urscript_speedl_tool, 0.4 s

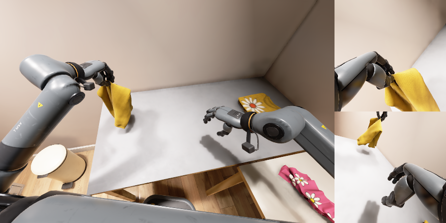R 191 442 278, -12 98 16, -58 -20 79, 52, tips 17 12 123, 27 81 125, 6 81 124, -16 82 121. L -242 331 423, 9 94 32, -22 34 -92, 0, tips 16 -42 121, 24 -58 124, 6 -59 124, -13 -55 121. Base. Camera 1407, 0 78 63, 100 0 0

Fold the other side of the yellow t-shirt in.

speedl(in_tool([0.000, 0.000, 0.000, 0.00, 0.00, 0.00]), a=5) # right
rq_move(117) # right
set_thumb([0.000, 0.000, 0.000]) # right
set_index([0.000, 0.000, 0.000]) # right
set_middle([0.000, 0.000, 0.000]) # right
set_ring([0.000, 0.000, 0.000]) # right
speedl(in_tool([-0.117, 0.025, -0.010, -0.03, -0.20, -0.60]), a=5) # left
rq_move(255) # left
set_thumb([0.000, 0.000, 0.000]) # left
set_index([0.000, 0.000, 0.000]) # left
set_middle([0.000, 0.000, 0.000]) # left
set_ring([0.000, 0.000, 0.000]) # left
set_base([0.000, 0.000, 0.000])
